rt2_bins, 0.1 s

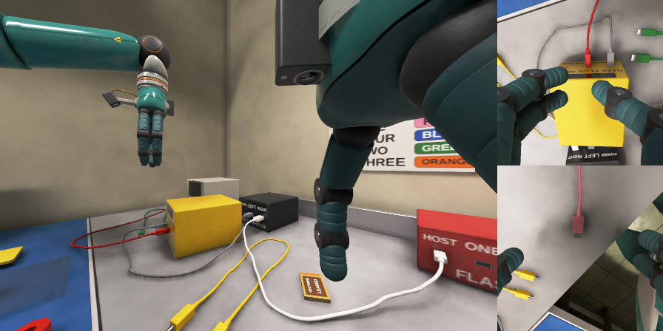R 255 43 118, 0 0 -100, -85 -52 0, 98, tips 0 -59 146, 12 57 147, -12 56 146. L 336 427 199, -5 -7 -100, 46 88 -9, 20, tips 0 19 145, 12 -18 146, -12 -18 146. Base. Head 36 0. Camera 171 53 185, 81 59 0, 59 -81 0

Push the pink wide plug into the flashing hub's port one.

0 128 128 123 128 128 128 85 128 130 128 128 125 128 128 125 128 128 128 128 128 128 128 215 128 128 128 128 128 128 128 128 128 128 128 128 128 128
